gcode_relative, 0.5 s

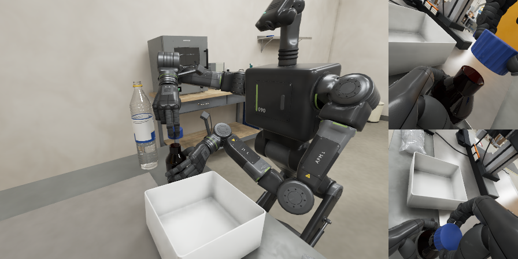R 465 -49 188, 0 0 -100, 51 86 0, 39, tips 15 15 124, 24 70 125, 7 70 125, -11 43 56, -22 42 51. L 487 -58 61, 83 -43 -37, -46 -89 0, 83, tips 15 2 125, 21 -96 125, 4 -96 125, -12 -97 122, -28 -97 106. Camera 679 447 384, -46 -82 -35, -86 51 -5

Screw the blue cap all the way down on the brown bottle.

T1 G91 G1 X3.1 Y-0.6 Z-10.5 A0.0 B0.0 C0.0 S24.4
T2 G91 G1 X0.0 Y0.0 Z0.0 A0.0 B0.0 C0.0 S59.0
T2 M100 (thumb) -0.1 -12.7 0.1
T2 M100 (index) 0.0 16.0 0.1
T2 M100 (middle) 0.1 13.8 0.0
T2 M100 (ring) 0.1 14.7 0.0
T2 M100 (little) 0.9 9.8 2.9
